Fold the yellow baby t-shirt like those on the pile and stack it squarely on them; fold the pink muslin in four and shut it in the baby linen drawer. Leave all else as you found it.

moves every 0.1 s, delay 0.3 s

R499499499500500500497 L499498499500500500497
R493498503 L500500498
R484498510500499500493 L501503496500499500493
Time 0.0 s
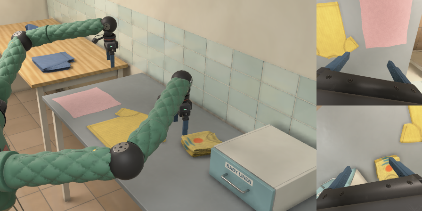C527 R523711611500600500471500596110e472675496 L433693756500600500471500596110e309664763

R476498516500498500500 L502505495500498500500
R472499519500498500495 L502506494500498500495
R470499520500497500500 L503508493500498500500
R468500521500497500494e502499518 L504509493500498500495
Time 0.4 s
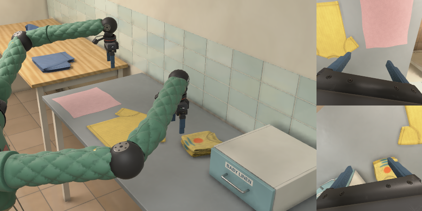C527 R519711614500600500470500595103e473675497 L433695756500600500470500595103e309664763

R465500523501497500500e502498520 L504510493500498500500
R464499525501498500494 L504510493501498500494
R462500527500497500500 L504510492501497499500
R461501527500497500494 L504511492500497499494
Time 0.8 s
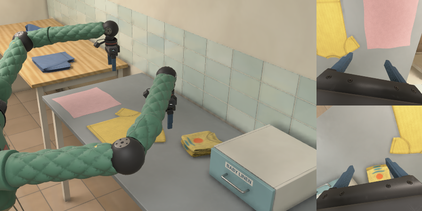C527 R506712623500600499466501594092e473674502 L435699753500600500467500594093e310664763

R460501527500497501500e502501528 L504512492500497500500
R459501527501496501493e501499529 L505513491500497500494
R458501528501496500500 L505512490500497500500
R458502527500496500493 L505513491500497500493
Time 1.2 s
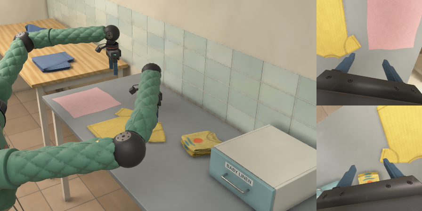C527 R490713635501600500463501593080e473673509 L437704751500600500463500593081e311665763

R459502528500497500500 L506512491500497500500
R459504528500497500493 L505513491500497500493
R458504528501496500500e498502535 L505513490500497499500
R459504527501496500494e497501535 L505514490500497499494
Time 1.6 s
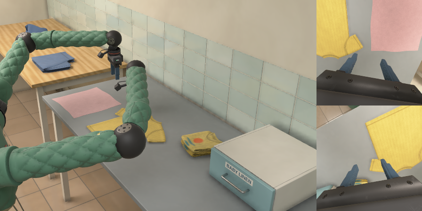C527 R473714647500600499457501590066e473671520 L440710748500600500459500591068e314665763

R459504526500496500500e496502536 L505514491500497500500
R461505525500496501493e496504536 L506513491500497500494e515506500
R462506525500496501500 L506513491500497500500e514509501
R463506524501497500494 L505513491500497500494
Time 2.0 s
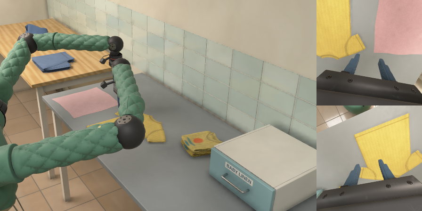C527 R456716659501600500453500588053e472670533 L442717744500600500455500589055e316666763

R463506523501497500500 L505512491500497500500
R466506521500497500495 L505511491500497499495
R467507521500496500500 L505511491500497499500
R468507521500497500496 L504512492500497500495
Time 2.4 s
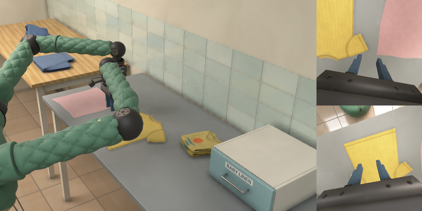C527 R440719670500600500448500586040e470671546 L445724741500600500451500587043e320668763

R470509519501498500500e491505531 L504511493
R474512516501499500497 L504509494500498500496
R475516514 L503508493500498500500
R478519513 L503508493500498500497
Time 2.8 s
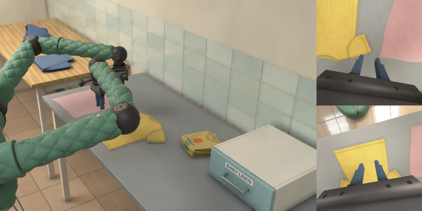C527 R426723680500600499444501583031e467672559 L447729738500600500447500585033e323669763

R480520511 L503507494500498499500e510499498
R483519510 L503506495500498499500
R487512506 L502503496
R494504502500500500497
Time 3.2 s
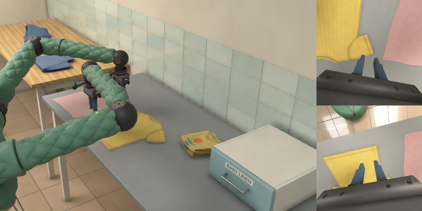C527 R417730686500600500444500583028e464674568 L449734736500600500445500584026e325670763

hold
R499498499
hold
hold
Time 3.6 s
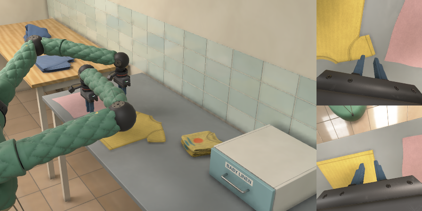C527 R413735688500600500444500583026e462677572 L450735735500600500444500583026e326669763

L499498499
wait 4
R499498498 L499497498
R499497498 L499496498
hold
hold
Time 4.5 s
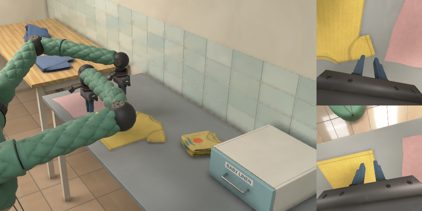C527 R412735688500600500444500583025e462677573 L450735735500600500444500583026e326669763

hold
R499505498 L499504499
R498511498 L499510499e507512502
R498516498 L499516499e508518503
R498518499 L499518499e509516502
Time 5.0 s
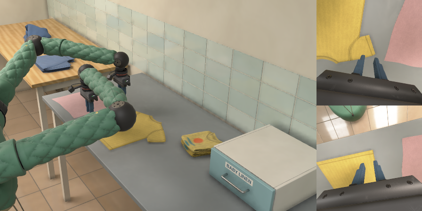C527 R412735688500600500444500583025e462677572 L450735735500600500444500583026e326669763

R498520498 L499520499
R498520498e501513503 L500520499500500500500
R498520498e501514503 L499520499
R498520498e501515503 L499519499
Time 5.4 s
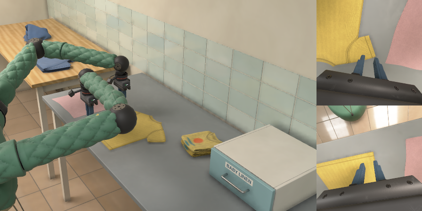C527 R412742688500600500444500583025e463680573 L450742735500600500444500583026e327674764

R498517498e500516505 L499516499
R498512499e500513504 L500512499
R498507499e500509503 L500506499
Re499506504 L499501499
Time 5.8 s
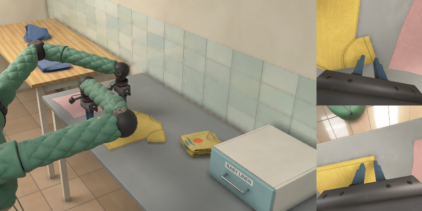C527 R411751688500600500444500583025e464685573 L450751735500600500444500583026e328677764

hold
hold
hold
R500499499 L499500499
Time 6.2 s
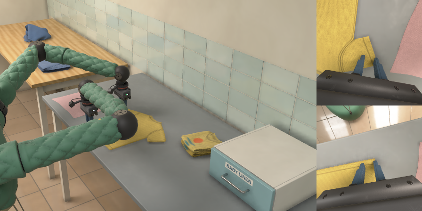C527 R411755688500600500444500583025e464687574 L450755735500600500444500583026e328678764

R500501498 L499501499
R499502498 L499501499
R499501499 L500501499
R499501499 L500501499
R499501499 L499501499
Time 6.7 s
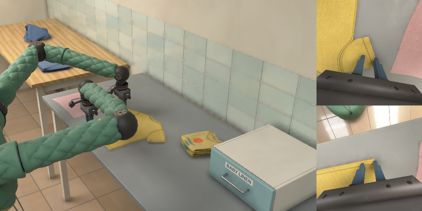C527 R411755688500600500444500583025e464687573 L450755735500600500444500583026e328678764

R499502499 L499501499
hold
hold
R500501499 L499501499
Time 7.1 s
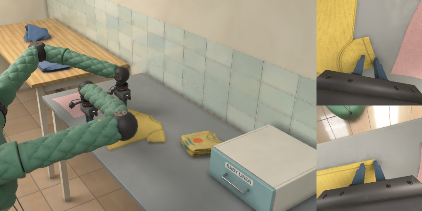C527 R411756687500600500444500583025e464688574 L450756735500600500444500583026e328678764

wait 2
R500501499501500501496 L500501498500500501495
R500501498
R500501497500500500492 L500501497500500500493
R500501497 L500501497
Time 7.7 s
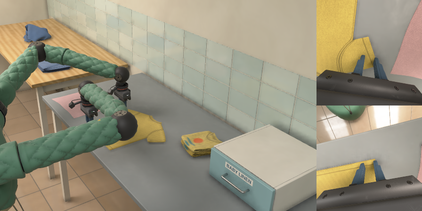C527 R411756687500600500444500583025e464688574 L450756735500600500444500583026e328679764

R500501498500500500496 L500501497500500500496
R501501497 L501500497
R501501497500500500496 L501500497500500500496
R501501497 L500501497
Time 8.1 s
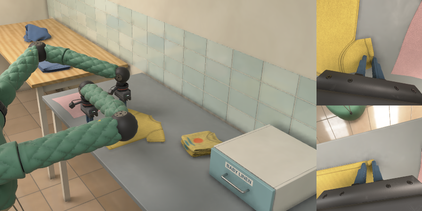C527 R411756687500600500444500583013e464688573 L450756735500600500444500583013e329678764

R500501497501500500497 L500501497500500500497
R501501497 L500501497
R501501497500500500500 L501500497
R501501497 L501500497
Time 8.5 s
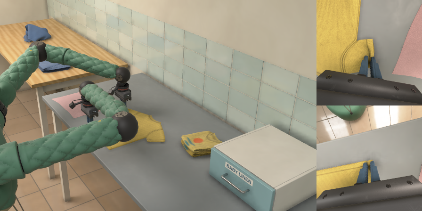C527 R412756686500600500444500583005e464688573 L450756734500600500444500583002e330678764

R501501497
L499501498
hold
hold
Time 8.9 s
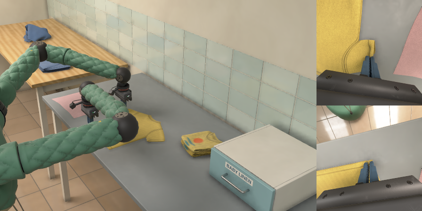C527 R412756686500600500444500583005e465688572 L451756733499600500444499583002e331678764

L499500499
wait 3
R500498497502500501500 L501492497502499501500
R501495497504500502500 L502484496504499502500
R502494496505500503500 L503478494505500502500
R500492496505500503500 L503478493505500503500
R500492497505500503500 L504479491505500503500
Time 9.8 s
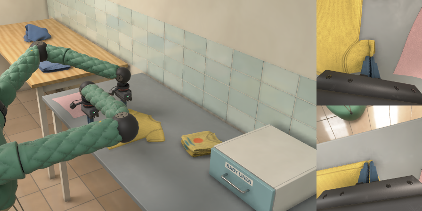C527 R412756686499600501444499583005e465689570 L451755733499600501444499583002e331678764

R501493497505500503500 L505480491505500503500e520487492
R501495496505500503500 L506481489505500503500e521485491
R502494495505500503500 L507482487505500504500
R503493495505500503500 L508483486505500504500
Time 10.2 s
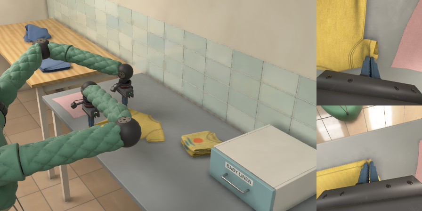C527 R413753684495600508444490582005e468691565 L453747730495600508444490582002e336673762

R502494495505500504500 L509485485505500503500
R502495494505500504500 L509487484505500503500
R502496494505500503500 L510488483505500503500
R503495494505500503500 L511489482505500503500
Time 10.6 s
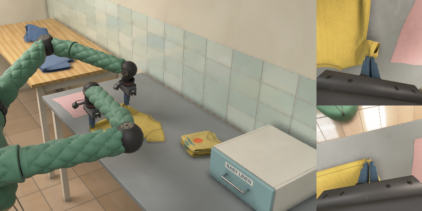C527 R414751683490598515445482581005e470693559 L456740726490598515444482581002e343666758

R503495494505500503500 L511490481505500503500e532489483
R503496493505500503500 L512493480505500504500e532489482
R503497493505500503500 L512494480505500503500
R503498493505500504500 L511497480505500503500
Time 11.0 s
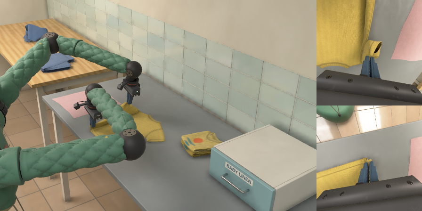C527 R416750681485596522446474580005e472697553 L461736719485596522445474579002e353662753

R502498494505500503500 L510499482505500503500
R501499496 L507499488
R500499498501500501500
hold
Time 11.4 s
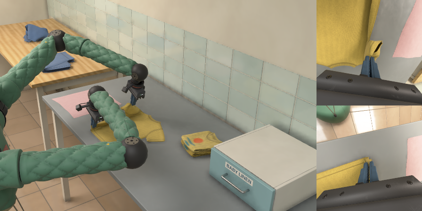C527 R417749678481594529447465578004e474701546 L466734711481594529447465577002e363657747

hold
hold
hold
hold
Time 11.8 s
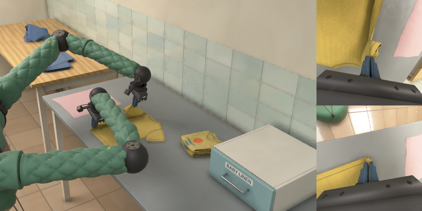C527 R418749678479593531448462577004e474703544 L468734709479593531447462576002e367656744

hold
hold
hold
R501497497502500501500 L504498492502500502500
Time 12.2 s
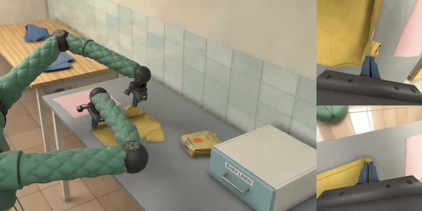C527 R418749678479593531448462577004e475703543 L468734708479593531448462576002e367656744

R502496495504501502500 L508499485504500503500
R504497493505501503500 L511501481505500503500e529497481
R502498494505500503500 L510503483505500503500e528499481
R501500495505499503500 L509505484504500503500e529502481
R502501496505500503500 L508508485504500503500
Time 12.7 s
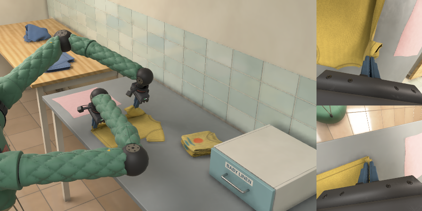C527 R419749677477591534449459576004e475705541 L471734705477591534449458575002e372655742

R502500495505500503500 L508509486504500503500
R502501495504500503500 L507509487505500503500
R502502495504500503500 L507509488505500502500
R501501496505500503500e500514488 L506511489504500502500
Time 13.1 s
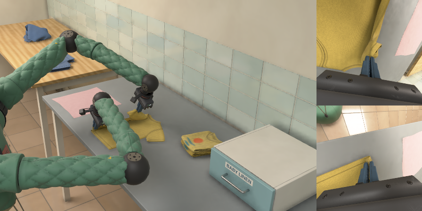C527 R420749675473587541451451572004e476710535 L475738699472587540451451572002e381654735

R500501497505500503500 L505513490504500503500
R501501497504500503500 L504513491505500503500
R501502497504500503500 L503513493505501503500
R500502497505500503500 L502514494504500503500e520509485
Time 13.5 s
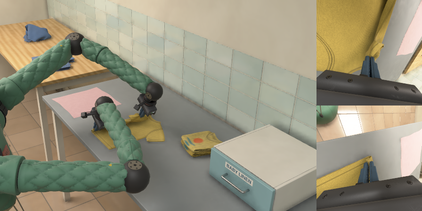C527 R421750673469583546453445569004e476715530 L478743694469584545453445569002e389655729

R500502498505500503500 L502514495504500503500
R500502498504500502500 L501512497504500502500
R499501499503500501500 L500507499503500501500
L499502499
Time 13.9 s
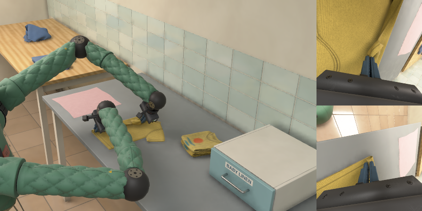C527 R421752672465579551456438565004e476720525 L479749692465579551456439565002e396657724

hold
hold
hold
R500498498498500500503 L500498499499500499505
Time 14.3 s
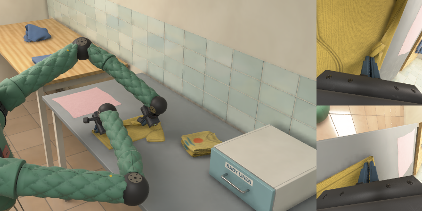C527 R421752672464577554457436563004e475723523 L480752691464577553457436563002e399659721

R500497498497500499508 L500497498497500498510
R500497498496500497500 L500496498496500498500
R500497498496500497507 L500496497496500497507
R500496497495500497500 L501496497495500497500
R501497497495500497505 L501496497495500497504
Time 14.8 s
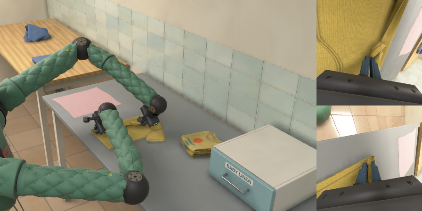C527 R422752672465578552457437565012e476722524 L480752691465578552456438564013e398659722

R501497498496500497500 L500497498496500497500
R500497498497500498500 L499497498497500498500
hold
R499498499499500499500 L500498498
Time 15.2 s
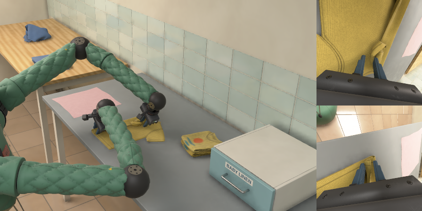C527 R422751672468583546454444569024e476717527 L480751690468583546453444569024e396659725

hold
hold
hold
hold
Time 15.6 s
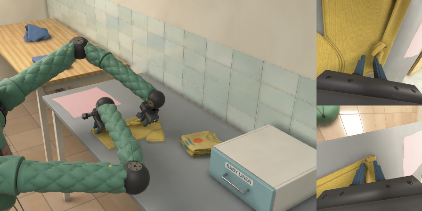C527 R422751671470585544453447570024e476714528 L481751690470585544452447570024e394660726

R500499498498500499500 L497494501498500498500
R500499498496500497500 L495491503496500496495
R499499499495499496500 L493488505494500495500
R499500499494500496500 L493488505493500495492
R500500498493500495500 L492488507492500495500e483503515
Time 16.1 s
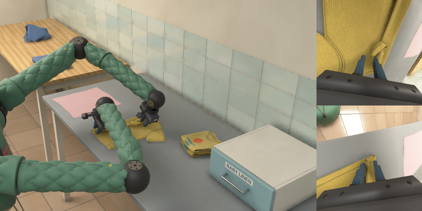C527 R422751671471586543452448571024e476714529 L480751690470585543452448571024e393660727

R500500498493500495500 L492490508492501495496
R499500499493500495500 L491491508491501494500
R500501499492500494500 L490494508490500493497
R499501499491500494500 L489496510490499493500
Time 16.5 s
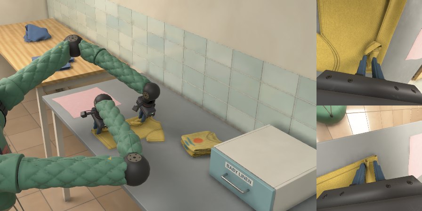C527 R422752671476591535449458575024e476708533 L477746693477591534449459575016e384659735

R500500499491500494500e497483518 L488499511490500493500
R500500498492500494500 L488501512491500494500
R500499498492500494500 L488503512491500494493
R500501498492500494500 L489506512491500494500
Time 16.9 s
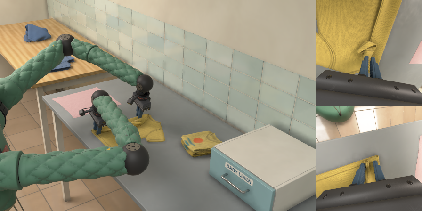C527 R422753671483596524446471579024e475701540 L474744697486597521446475580007e372662744

R499500499492500494500 L490507510491500494500
R499500498493500495500 L494508506493500495500
R500500498493500496500 L497509502495500497500
R501500498494500496500 L499512499497500498500
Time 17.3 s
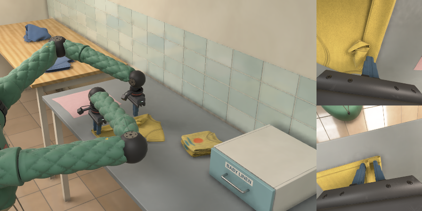C527 R423753671492599512444485582024e473694547 L469746703495600508444491583000e359667753

R500499499496500497500 L499514498e505508499
R499499499498499498500 L499508498
R499498499499500499500 L499501499
hold
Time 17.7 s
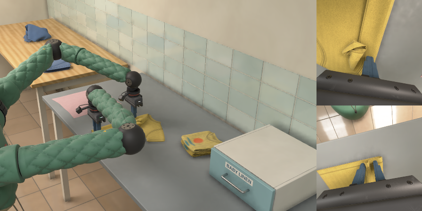C527 R423754671498600502444497583024e472689553 L467751705500600500444500583000e354673756

R499499499500500500500
hold
R500499498 L501498497
R501498496e500500500 L502498494
